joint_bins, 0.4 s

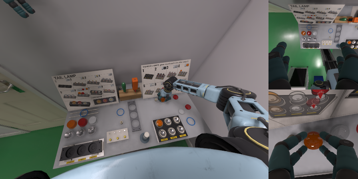R joints 52 53 -83 78 -109 62 -51, 470 -332 30, 0 0 -100, -17 -99 0, 26, tips 19 -20 131, 19 21 131, -19 22 131, -19 -22 131. L joints 148 24 -135 49 -43 115 -76, 491 284 646, 0 0 -100, 0 -100 0, 112, tips 19 66 131, 19 -66 131, -19 -66 131, -19 66 131. Torso joints 875. Base. Head -10 54. Camera 127 -14 715, 58 -11 -81, -18 -98 0

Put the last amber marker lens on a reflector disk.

127 170 117 216 108 135 171 24 128 128 128 128 128 128 128 128 128 128 128 128 127 128 128 127 128 128 128 255 128 128 128 128 128 128 128 128 128 128 128 128 128 128 128 128 128 128
